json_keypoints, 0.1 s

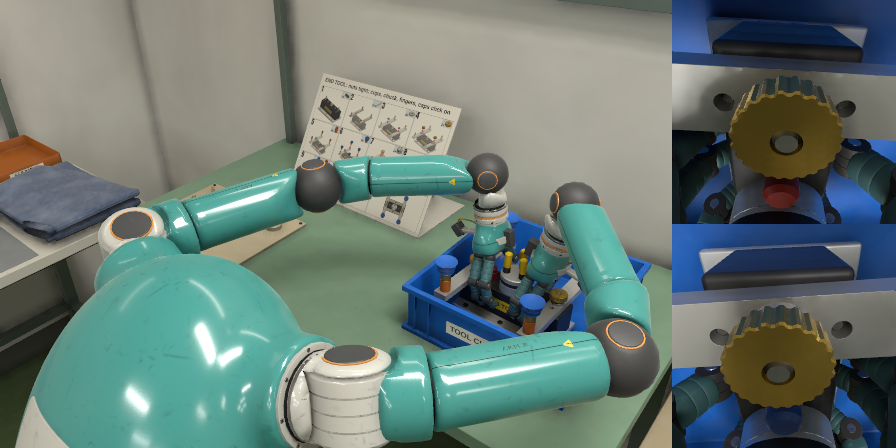R 582 -213 38, 1 20 -98, -100 1 0, 49, tips 0 -33 145, 12 33 146, -12 33 146. L 584 -143 39, 0 -19 -98, 100 -2 0, 49, tips 0 32 145, 12 -34 147, -12 -34 146. Camera -286 -602 774, 60 61 -52, 69 -72 -4
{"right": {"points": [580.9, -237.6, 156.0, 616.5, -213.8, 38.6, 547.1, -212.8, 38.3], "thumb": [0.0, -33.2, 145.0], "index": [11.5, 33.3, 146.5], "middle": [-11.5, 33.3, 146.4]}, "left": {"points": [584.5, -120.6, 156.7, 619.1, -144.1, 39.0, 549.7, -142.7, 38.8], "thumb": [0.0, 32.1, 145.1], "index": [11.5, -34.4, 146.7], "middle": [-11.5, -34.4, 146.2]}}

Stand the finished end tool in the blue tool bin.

{"right": {"points": [580.0, -237.9, 160.0, 608.3, -214.1, 42.6, 553.6, -213.4, 42.3], "thumb": [0.0, -0.2, 132.9], "index": [11.5, 5.7, 138.5], "middle": [-11.5, 6.5, 138.4]}, "left": {"points": [584.0, -119.7, 161.7, 611.1, -143.1, 44.0, 556.7, -142.0, 43.8], "thumb": [0.0, -0.4, 131.9], "index": [11.5, -7.2, 139.2], "middle": [-11.5, -8.5, 139.2]}}
